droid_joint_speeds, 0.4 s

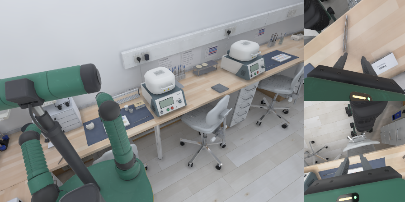R joints 26 3 27 116 -2 61 1, 402 -197 252, 0 0 -100, -1 100 0, 40. L joints 8 61 12 65 -13 55 -41, 621 217 37, 0 0 -100, 72 69 0, 51. Torso joints 676. Base. Camera -474 -185 1115, 72 -27 -63, -42 -90 -10

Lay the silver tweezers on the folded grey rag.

[0.00, 0.00, 0.00, 0.00, 0.00, 0.00, 0.00, 0.64, 0.11, -0.49, -0.08, 1.01, 0.05, -0.54, 0.27, 0.53, 0.000, 0.000, 0.000, 0.000]
